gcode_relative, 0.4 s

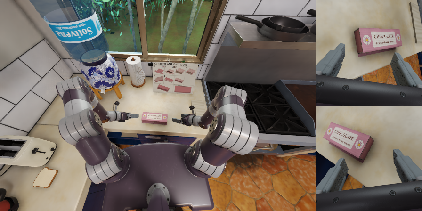R 384 -177 119, 50 55 -67, 49 -82 -30, 90. L 414 178 135, 38 -65 -66, -43 -76 49, 90. Base. Camera 13 -3 864, 55 -2 -83, -4 -100 0

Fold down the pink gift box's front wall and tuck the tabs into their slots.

T1 G91 G1 X-0.8 Y0.2 Z0.2
T2 G91 G1 X-1.6 Y0.3 Z0.5
